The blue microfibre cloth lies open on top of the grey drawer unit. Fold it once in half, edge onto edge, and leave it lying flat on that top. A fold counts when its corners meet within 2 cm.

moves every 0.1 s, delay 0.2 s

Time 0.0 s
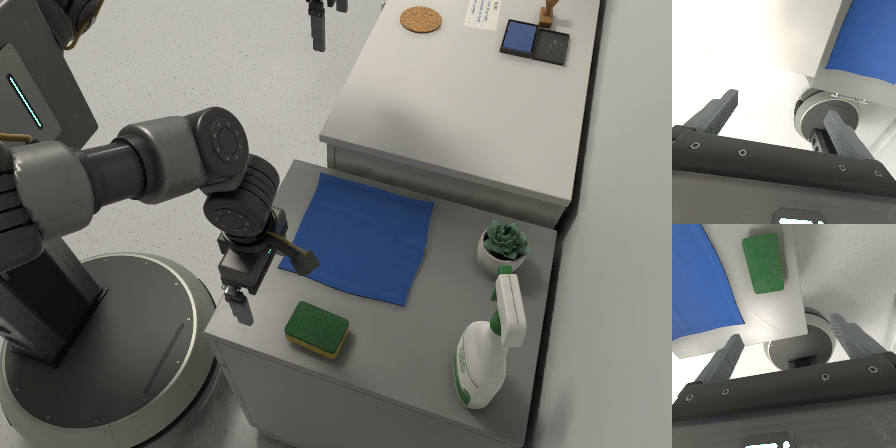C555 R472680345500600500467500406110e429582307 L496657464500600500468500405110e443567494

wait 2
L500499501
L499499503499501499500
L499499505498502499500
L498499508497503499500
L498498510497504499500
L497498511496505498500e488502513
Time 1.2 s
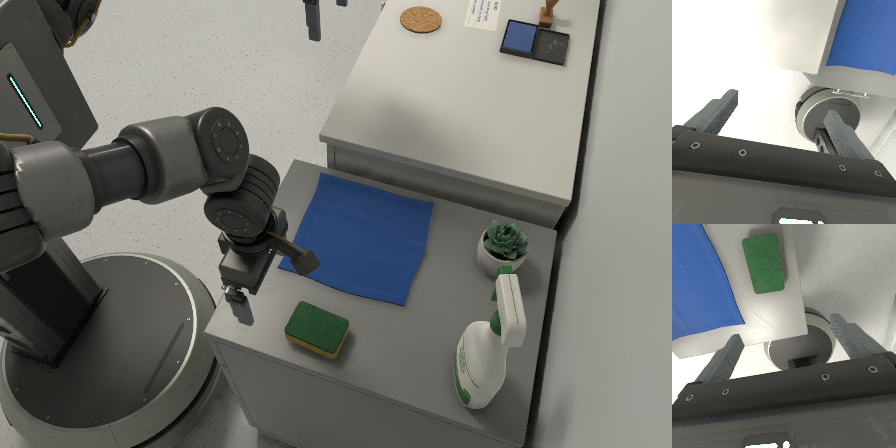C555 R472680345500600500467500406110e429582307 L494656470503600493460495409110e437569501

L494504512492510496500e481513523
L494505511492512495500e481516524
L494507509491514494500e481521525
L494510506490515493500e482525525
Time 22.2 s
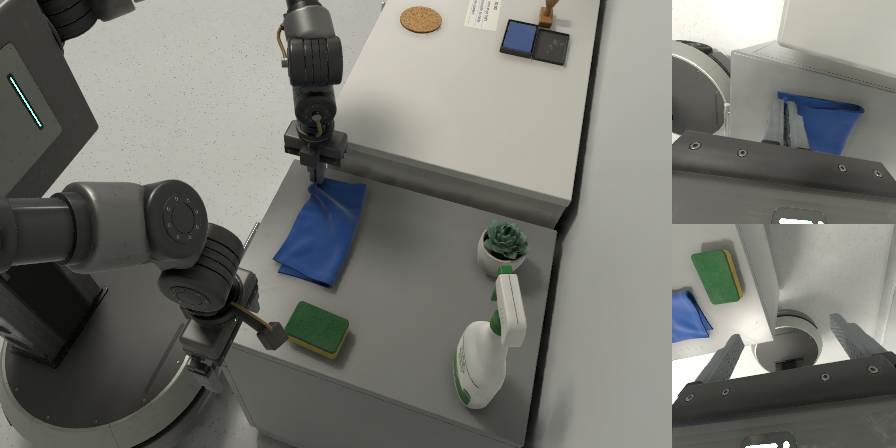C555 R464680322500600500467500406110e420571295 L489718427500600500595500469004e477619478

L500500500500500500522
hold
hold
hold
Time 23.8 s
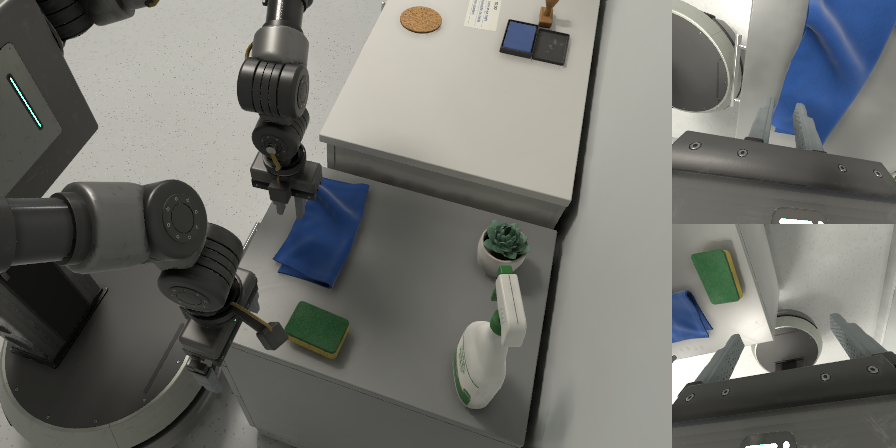C555 R464680322500600500467500406110e420571295 L477706394500600500596500474026e482610448

hold
hold
hold
L497513493
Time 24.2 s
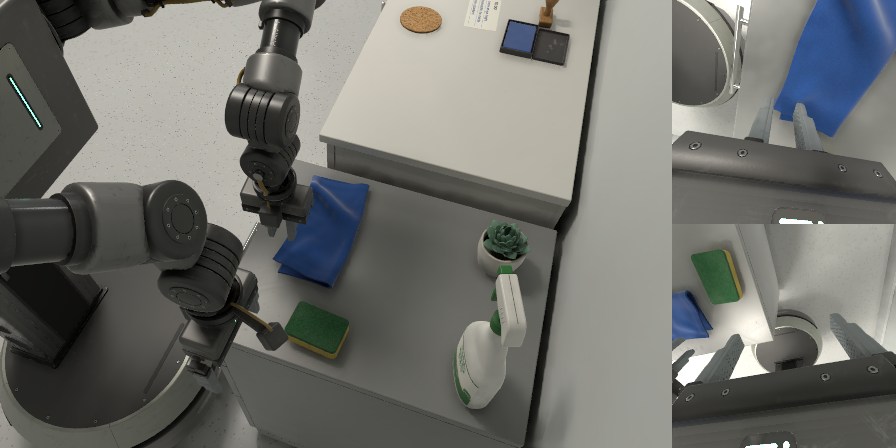C555 R464680322500600500467500406110e420571295 L474708387500600500597500475026e483613440

L494525487
L495530489
L498524495
L499514499
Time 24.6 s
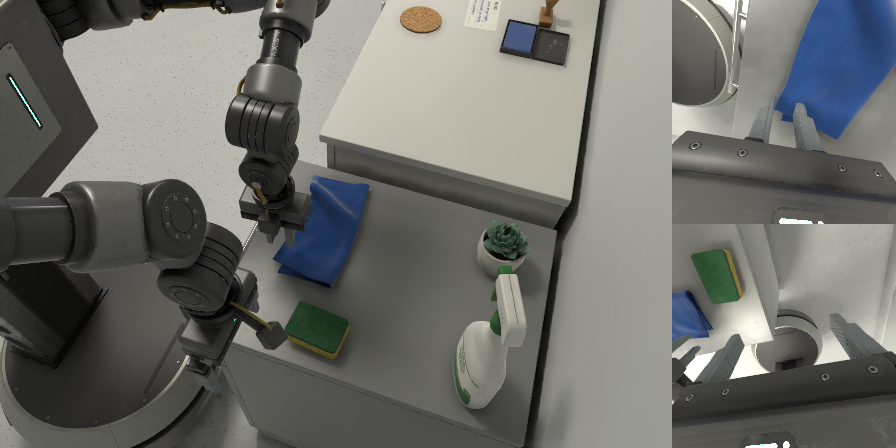C555 R464680322500600500467500406110e420571295 L473713384500600500597500475026e483617437

L499505500
hold
hold
hold
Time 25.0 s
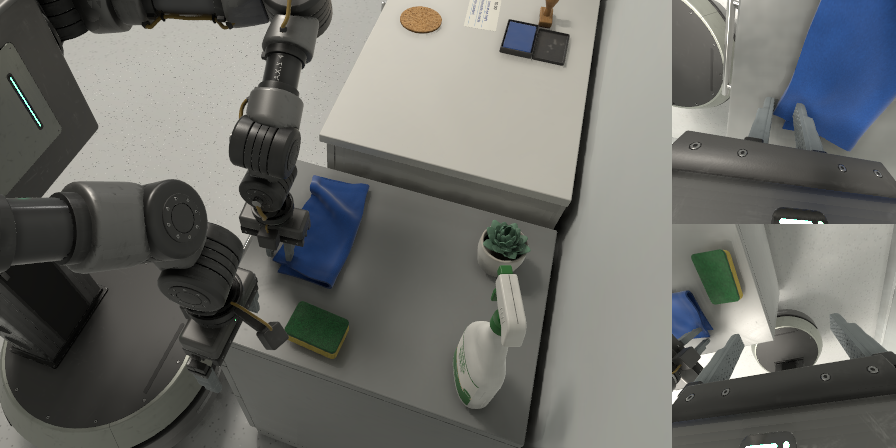C555 R464680322500600500467500406110e420571295 L473720383500600500597500475026e484622435

L500500500500500500496
hold
hold
L500501500500500501496
hold
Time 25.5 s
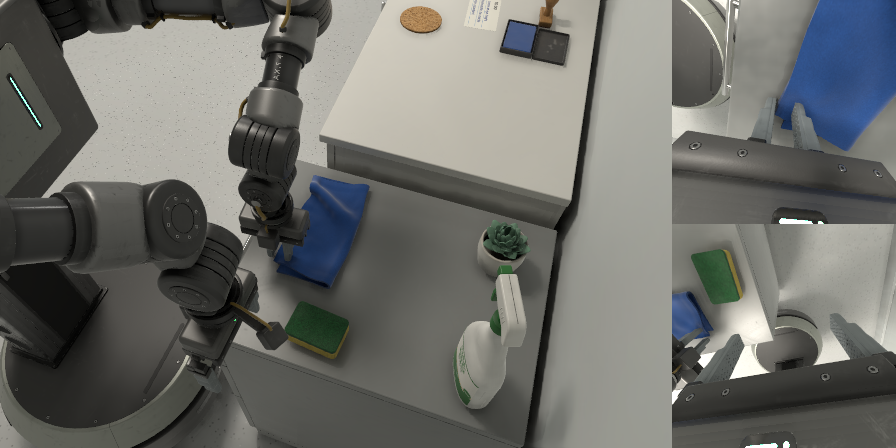C555 R464680322500600500467500406110e420571295 L473720383501600500597500475022e484622435

L500500500500499500496
hold
L500501500500500500496
hold
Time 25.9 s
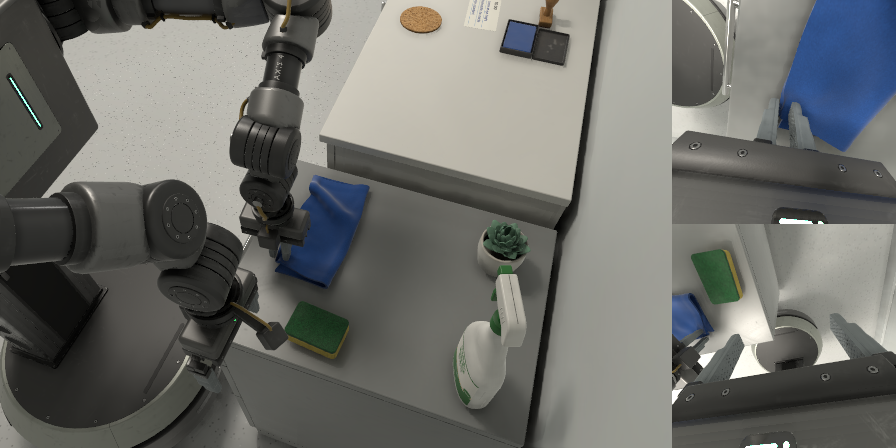C555 R464680322500600500467500406110e420571295 L473720383500600500597500475014e484622435

L500501500500500500497
hold
L499500500500500500497
hold
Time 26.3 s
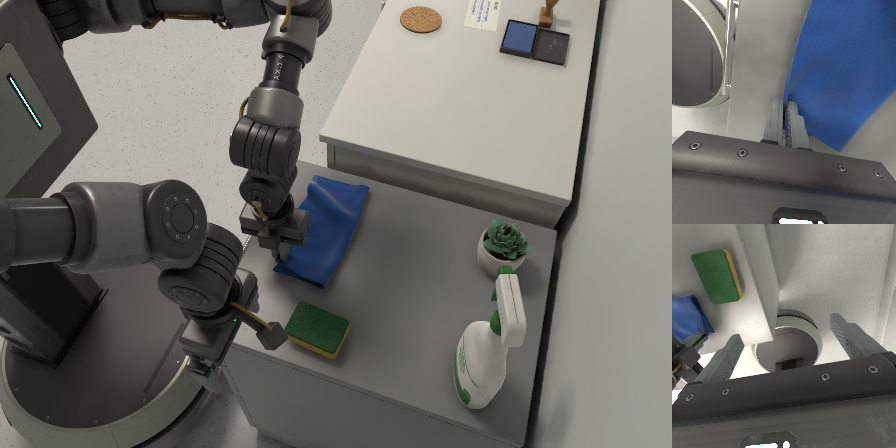C555 R464680322500600500467500406110e420571295 L473720383500600500597500475006e484622435

hold
hold
hold
L505488498500500500505
L511475495e498479499
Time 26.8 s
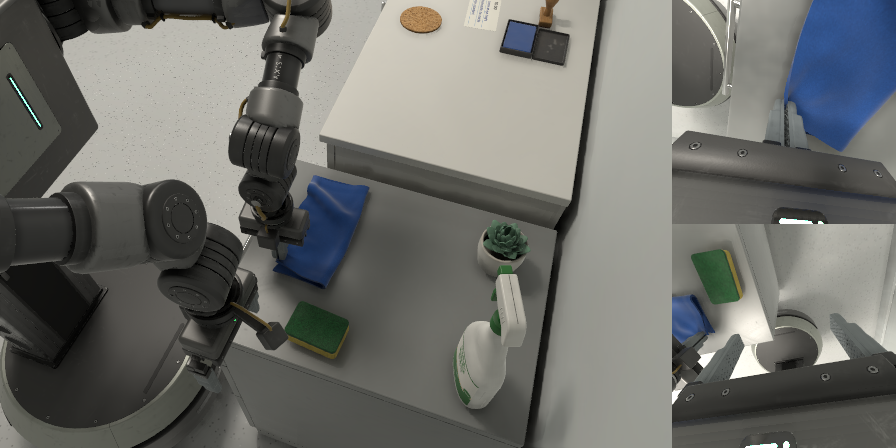C555 R464680322500600500467500406110e420571295 L473720383500600500597500475003e484622435

L518466490e497472497
L522464487
L523468486
L520477489
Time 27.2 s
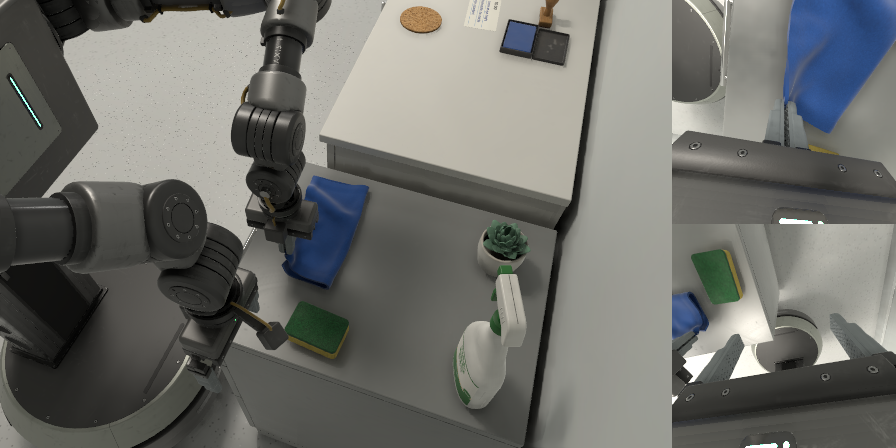C555 R464680322500600500467500406110e420571295 L478710380500600500597500475003e483615435

L513487493
hold
hold
L500500500
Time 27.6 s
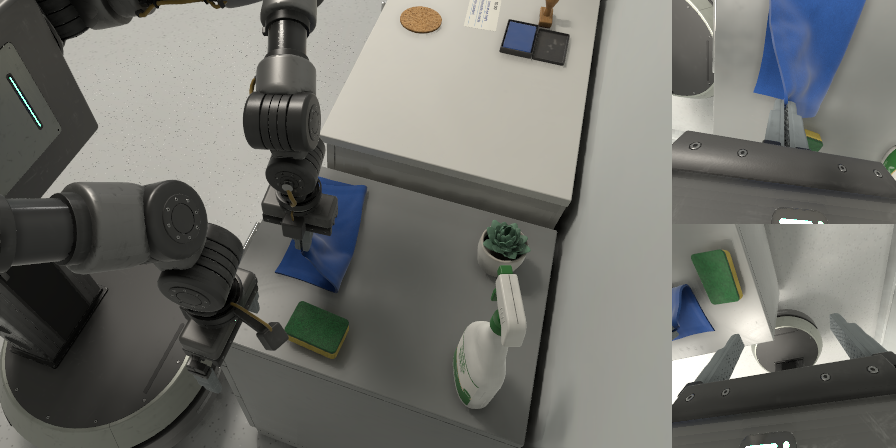C555 R464680322500600500467500406110e420571295 L485701376500600500597500475003e482608432

hold
hold
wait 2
L500496505
L501493510
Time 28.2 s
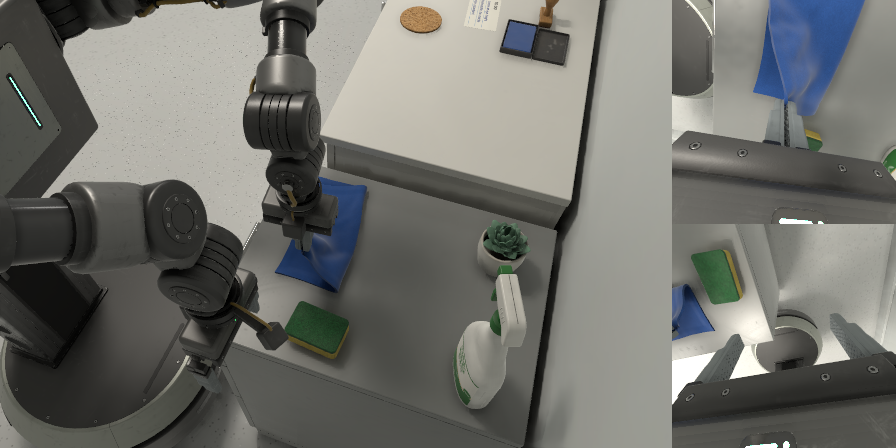C555 R464680322500600500467500406110e420571295 L485701376500600500597500475003e482608432

L501491512
L500493511
L500496506
hold
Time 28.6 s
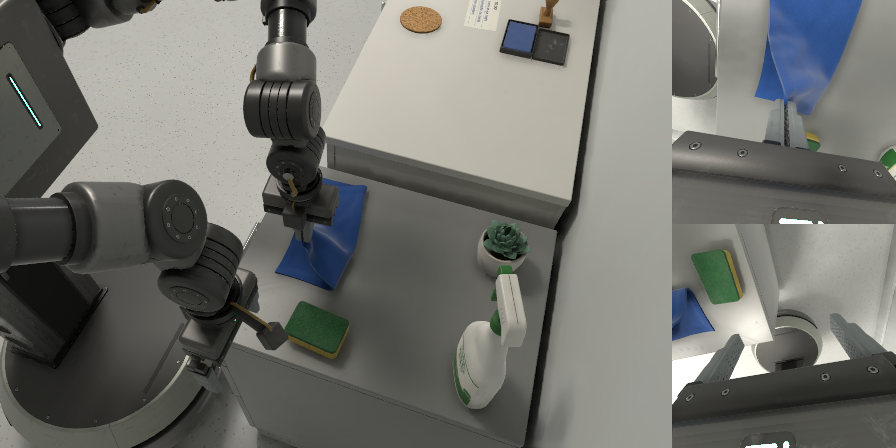C555 R464680322500600500467500406110e420571295 L485699380500600500597500475003e482607436

hold
hold
L491507497
L482515494
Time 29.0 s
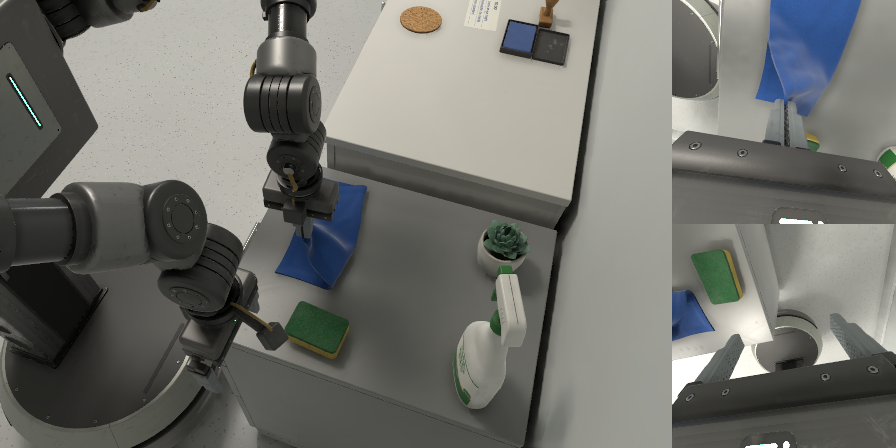C555 R464680322500600500467500406110e420571295 L485698381500600500597500475003e482606437

L478522492
L480526492
L484529493
L488530493
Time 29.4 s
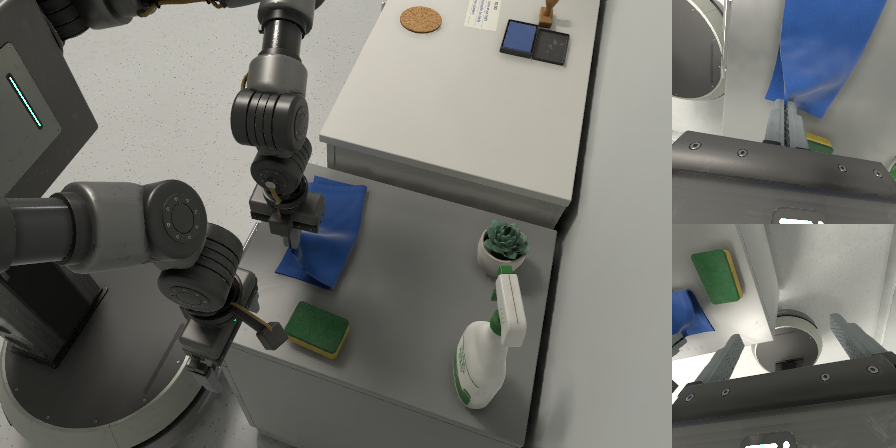C555 R464680322500600500467500406110e420571295 L479705378500600500597500475003e482609434

L493527494
L496521495
L498512498
hold
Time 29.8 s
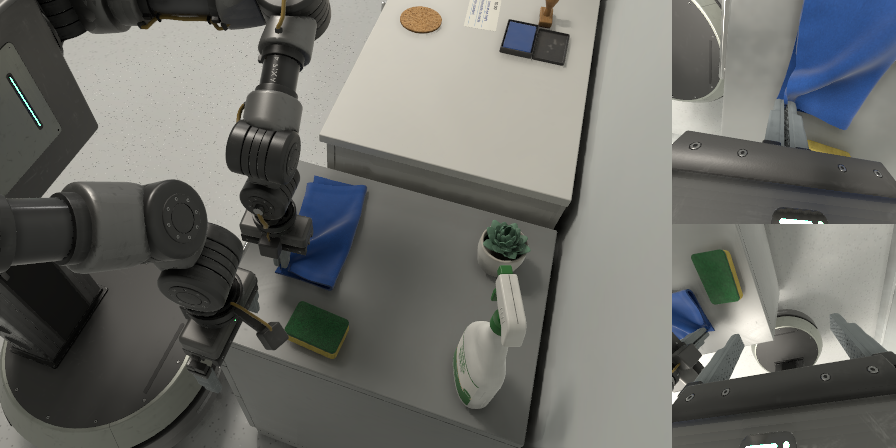C555 R464680322500600500467500406110e420571295 L474716376500600500597500475003e483618429

hold
L500500500
hold
L500500500500500500523
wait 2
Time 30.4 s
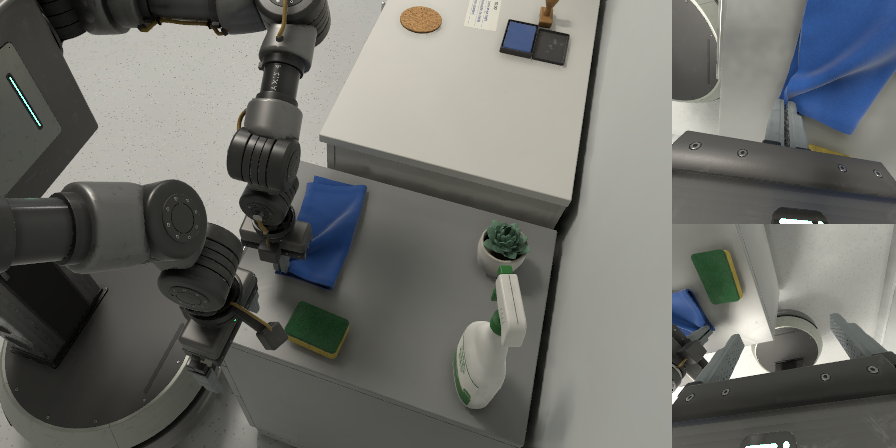C555 R464680322500600500467500406110e420571295 L474718375500600500597500475003e483621428

hold
hold
hold
L501493502
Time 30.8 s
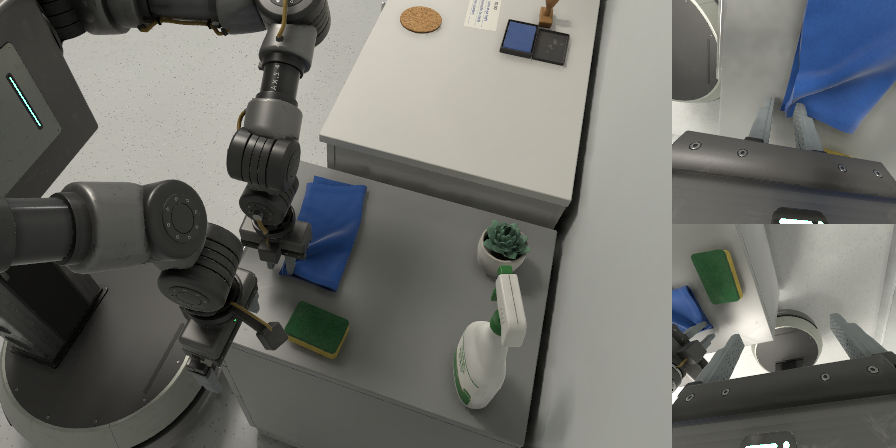C555 R464680322500600500467500406110e420571295 L474718375500600500597500475026e483621428

L502480506
L505471517e500475520
L508470531500501500500
L511476543
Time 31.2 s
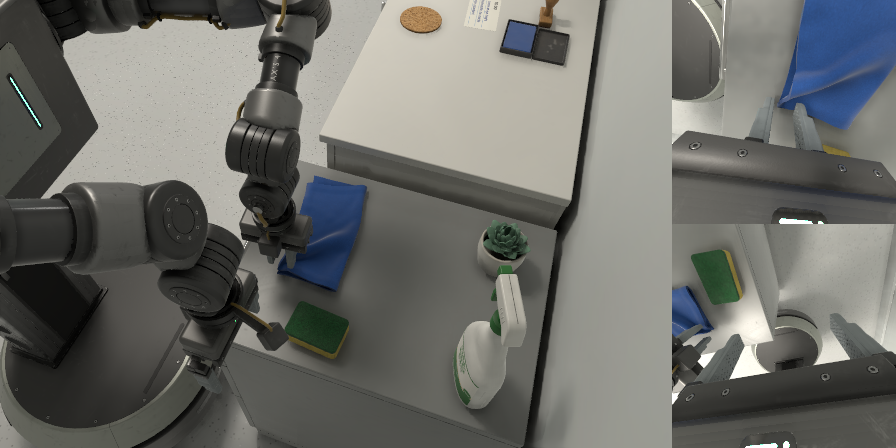C555 R464680322500600500467500406110e420571295 L475713377500600500597500475026e483618430

L514484550500501501500
L514492552500501501500
L514498553501502500500
L514502553e491498550
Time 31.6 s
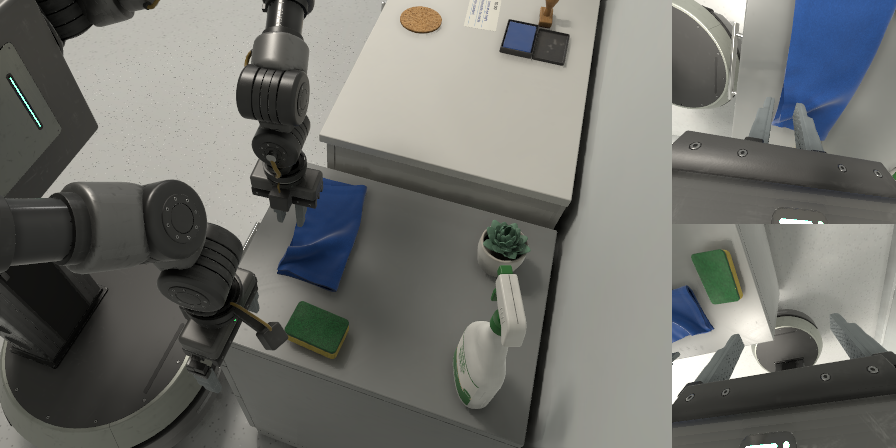C555 R464680322500600500467500406110e420571295 L479705395500600499597500474026e482610447

L514506553
L513508548500501500500
L511510541
L508509528
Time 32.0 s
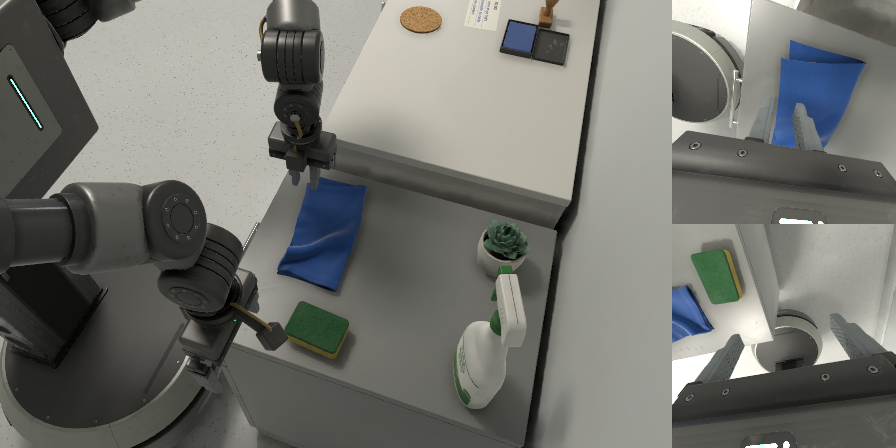C555 R464680322500600500467500406110e419572295 L484706416500600500596500472026e479610468

L504505513
hold
hold
hold
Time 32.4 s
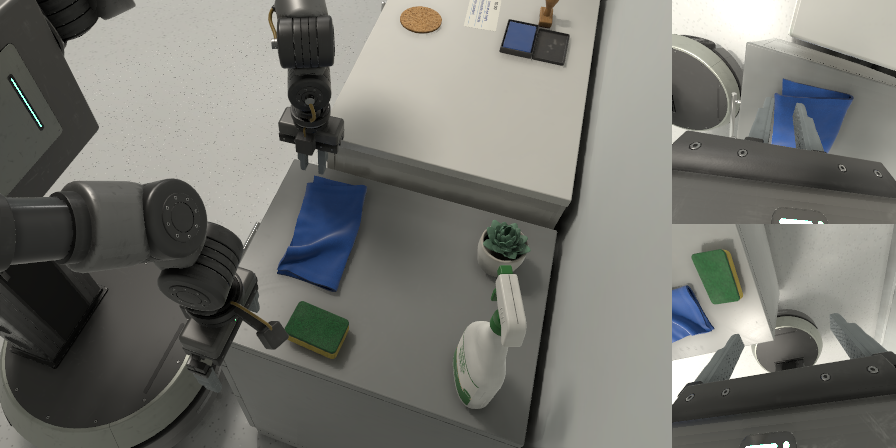C555 R464680322500600500467500406110e419571295 L487709426500600500596500471026e475613479

L496512494
L493524488
L494529489
L498523494
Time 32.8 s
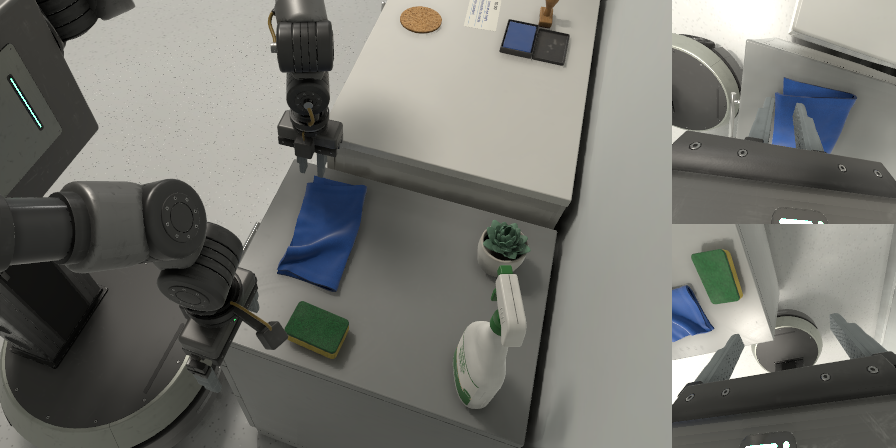C555 R464680322500600500467500406110e419571295 L486712424500600500596500472026e476614478

L499514498
hold
hold
hold
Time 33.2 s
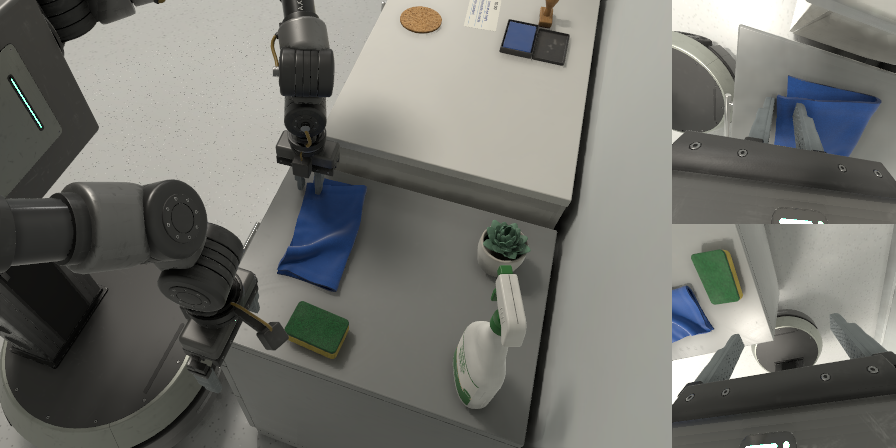C555 R464680322500600500467500406110e419571295 L485720422500600500596500472026e478620474

hold
L500500500500500500496
hold
hold
L500501500500501500496
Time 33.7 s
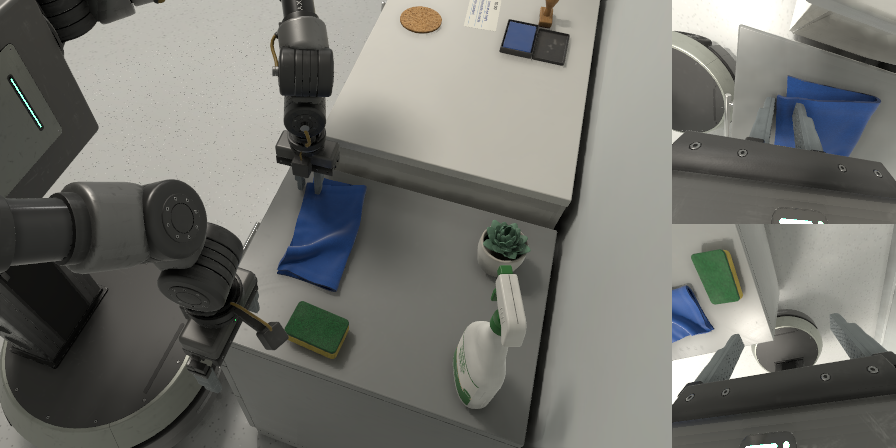C555 R464680322500600500467500406110e419571295 L485720422500600500596500472022e478620474

hold
L499500500500500500496
hold
L500500500500500500496
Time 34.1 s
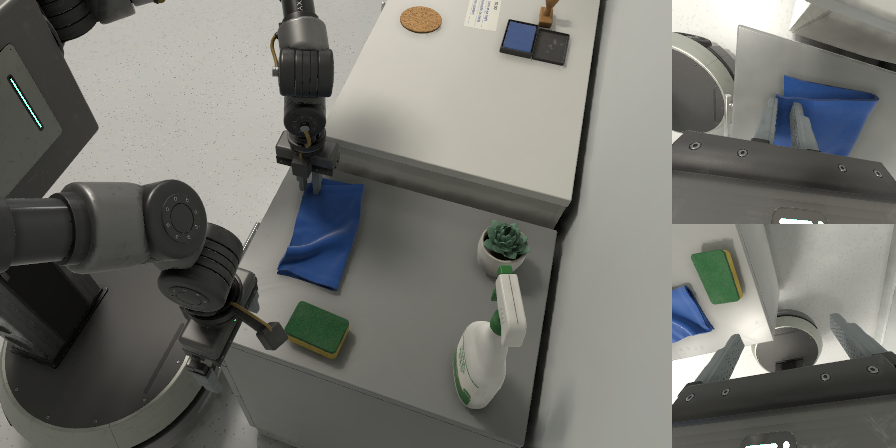C555 R464680322500600500467500406110e419571295 L485720422500600500596500471014e478620474

hold
L500501500500500501497
hold
L500500500500500500497
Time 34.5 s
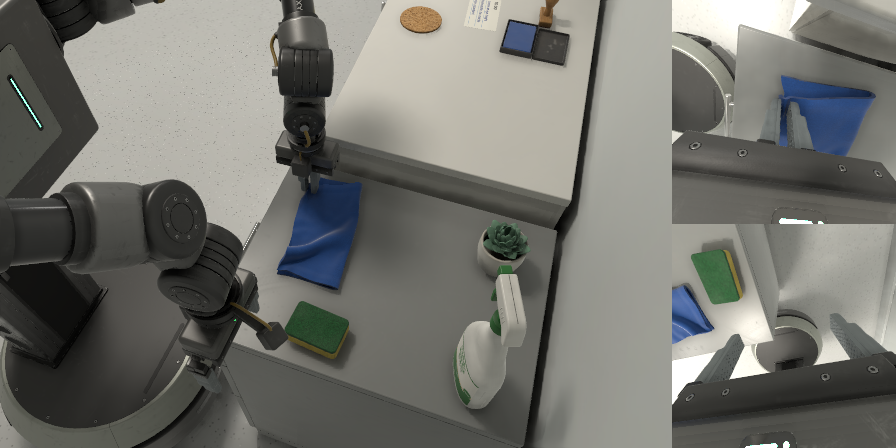C555 R464680322500600500467500406110e419571295 L485720422500600500596500471005e478620474

hold
hold
L500498501
L501492501e499492502
